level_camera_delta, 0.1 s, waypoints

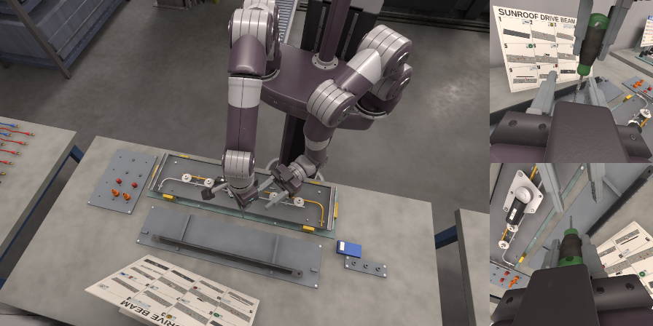R -27 757 312, 0 100 1, 57 1 -82, 31. L 34 795 330, -78 8 -62, -62 0 78, 45. Base. Camera 1015, -2 87 50, 100 2 0

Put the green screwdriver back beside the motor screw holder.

R500500500500499500469 L490500514499505501500 B500501499
